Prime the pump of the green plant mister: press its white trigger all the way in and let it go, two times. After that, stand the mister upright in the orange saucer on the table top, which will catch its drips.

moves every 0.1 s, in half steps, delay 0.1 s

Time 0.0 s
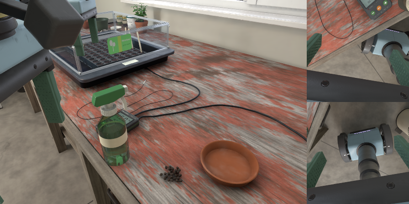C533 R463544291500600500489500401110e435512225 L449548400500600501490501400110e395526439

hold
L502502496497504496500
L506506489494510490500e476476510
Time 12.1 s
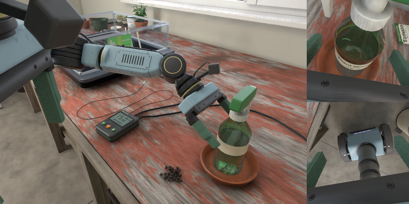C533 R463544291500600500489500401110e435512225 L542587348559555441429500429110e436548395

L453460545
L460466540
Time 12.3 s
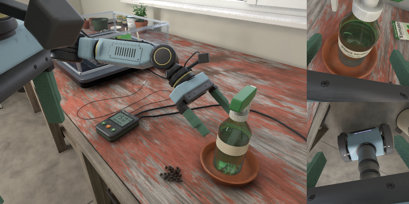C533 R462544291500600500489500401110e435512225 L536582353560555441430501429110e432546405

L470472531
L483484518
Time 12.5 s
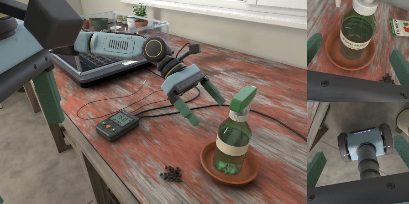C533 R462544291500600500489500401110e435512225 L533579357560555441430501429110e428544412

hold
hold
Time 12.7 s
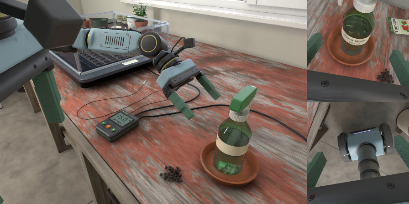C533 R462544291500600500489500401110e435512225 L529576360559555441429500429110e426543415

L501498498
hold
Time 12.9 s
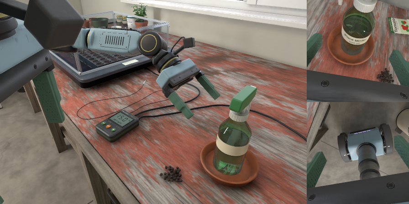C533 R463544291500600500489500401110e435512225 L529576360559555441429500429110e426543415

hold
hold
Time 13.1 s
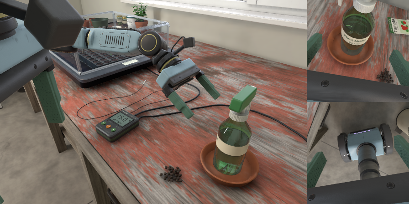C533 R462544291500600500489500401110e435512225 L529576360559555441429500429110e426543415

hold
hold
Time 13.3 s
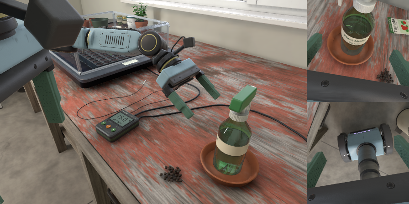C533 R463544291500600500489500401110e435512225 L529576360559555441429500429110e426543415

hold
hold
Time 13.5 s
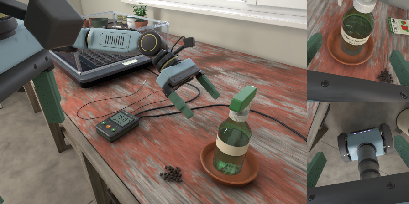C533 R463544291500600500489500401110e435512225 L529576360559555441429500429110e426543415

hold
hold
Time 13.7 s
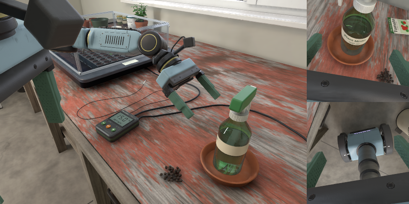C533 R463544291500600500489500401110e435512225 L529576360559555441429500429110e426543415

done
